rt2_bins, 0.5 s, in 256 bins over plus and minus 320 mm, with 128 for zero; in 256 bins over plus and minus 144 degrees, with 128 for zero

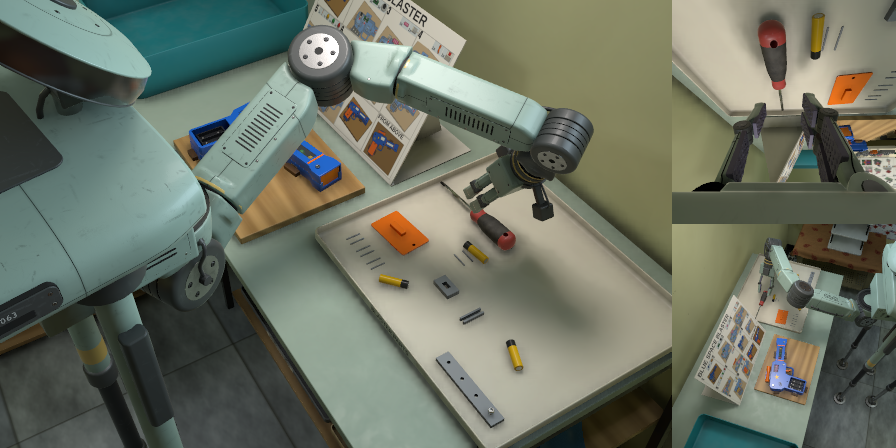R 746 -124 102, 11 53 -84, -98 21 0, 46. Base. Camera -41 -734 1004, 43 56 -71, 78 -62 -3

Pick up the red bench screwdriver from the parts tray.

0 131 118 119 129 128 131 158 128 128 128
